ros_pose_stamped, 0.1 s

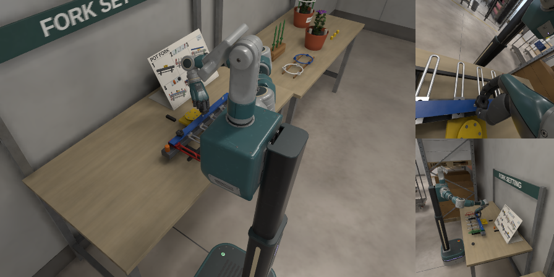R 413 -373 131, 0 0 -100, -82 57 0, 27, tips 15 24 124, 24 66 126, 7 66 125, -10 43 56, -22 42 50. Base. Camera -218 601 1074, 38 -61 -70, -85 -53 0
pose: {position: {x: 0.4133, y: -0.3726, z: 0.1311}, orientation: {x: -0.462, y: 0.887, z: 0.001, w: 0.002}}
gripper: {position: 0.0272}
thumb: {thumb_x: 0.0155, thumb_y: 0.0237, thumb_z: 0.1243}
index: {index_x: 0.0236, index_y: 0.0662, index_z: 0.1255}
middle: {middle_x: 0.0068, middle_y: 0.0655, middle_z: 0.1253}
ring: {ring_x: -0.0098, ring_y: 0.0428, ring_z: 0.0562}
little: {little_x: -0.0217, little_y: 0.0421, little_z: 0.0505}
base: {forward: 0.0000, left: 0.0000, turn_left: 0.000}

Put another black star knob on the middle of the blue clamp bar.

pose: {position: {x: 0.4137, y: -0.3730, z: 0.1252}, orientation: {x: -0.461, y: 0.887, z: 0.001, w: 0.001}}
gripper: {position: 0.0125}
thumb: {thumb_x: 0.0169, thumb_y: 0.0395, thumb_z: 0.1204}
index: {index_x: 0.0227, index_y: 0.0590, index_z: 0.1238}
middle: {middle_x: 0.0063, middle_y: 0.0574, middle_z: 0.1224}
ring: {ring_x: -0.0100, ring_y: 0.0426, ring_z: 0.0561}
little: {little_x: -0.0213, little_y: 0.0421, little_z: 0.0504}
base: {forward: -0.0001, left: -0.0001, turn_left: 0.000}
